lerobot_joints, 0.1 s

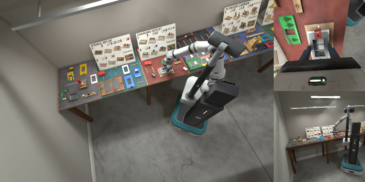R joints -86 16 118 -7 41 143, 111 454 51, 9 7 -99, -78 -61 -12, 58. Torso joints 372. Base. Camera -715 314 1226, 36 25 -90, 40 -91 -9
{"j1.pos": -86.0, "j2.pos": 16.5, "j3.pos": 118.3, "j4.pos": -7.4, "j5.pos": 40.9, "j6.pos": 143.2, "grip.pos": 53, "t1.pos": 372.2, "forward.pos": 0.0, "left.pos": 0.0, "turn_left.pos": 0.0}

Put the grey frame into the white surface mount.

{"j1.pos": -84.4, "j2.pos": 17.8, "j3.pos": 116.3, "j4.pos": -2.7, "j5.pos": 44.3, "j6.pos": 138.1, "grip.pos": 44, "t1.pos": 372.2, "forward.pos": 0.0, "left.pos": 0.0, "turn_left.pos": 0.0}
